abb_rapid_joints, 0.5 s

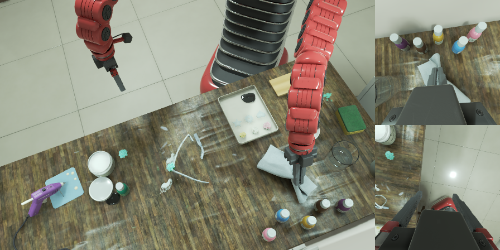R joints 42 33 -21 3 7 -36 42, 692 -276 147, 0 0 -100, -64 -77 0, 80. L joints 48 25 -24 6 -26 -26 36, 769 394 65, 37 28 -88, 65 -76 3, 4. Torso joints 578. Camera 1111 254 1021, -36 -24 -90, -42 91 -7
T_ROB_R: MoveAbsJ [42.4,33.2,-21.2,2.6,6.9,-35.7,41.5], vmax, fine, tool0;
T_ROB_R: g_MoveTo 80.0;
T_ROB_L: MoveAbsJ [48.5,25.0,-23.6,5.7,-26.0,-26.2,36.4], vmax, fine, tool0;
T_ROB_L: g_MoveTo 3.8;
Set_torso [577.6];

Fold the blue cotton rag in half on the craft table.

T_ROB_L: MoveAbsJ [50.0,23.8,-18.3,6.8,-8.9,-25.0,33.1], vmax, fine, tool0;
T_ROB_L: g_MoveTo 3.1;
